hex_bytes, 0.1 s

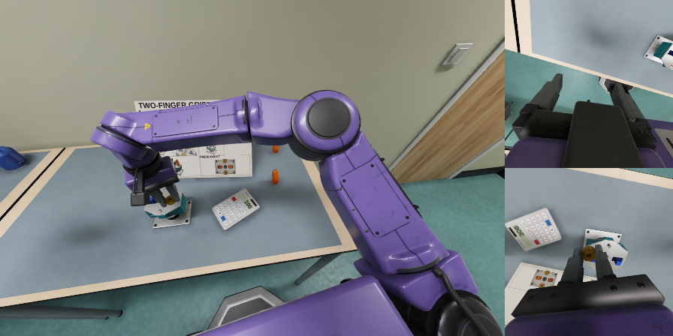R -226 396 245, 2 100 0, -89 1 -46, 25. L -554 279 133, 0 100 0, 97 0 26, 94. Base. Head -15 48. Camera 1354, 0 74 67, 100 0 0

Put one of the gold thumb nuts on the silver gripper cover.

7D087580C80780E7BEFFA800800800800800800000800800800800800
